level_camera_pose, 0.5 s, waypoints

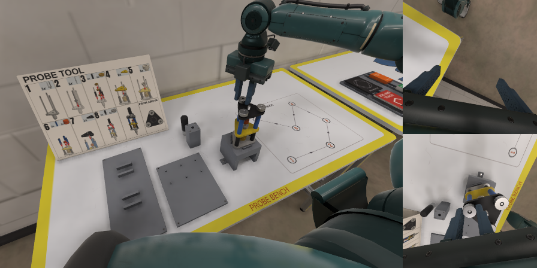R 123 319 460, 0 100 0, 79 0 -62, 25. L -433 391 -14, 0 100 0, -74 0 -68, 110. Base. Head -26 46. Camera 1359, 0 72 70, 100 0 0
R531580365500600500579500438025 L392598247500600500426500432110 B500500500 E500500

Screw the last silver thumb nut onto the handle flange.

R531580365500600500488500401000
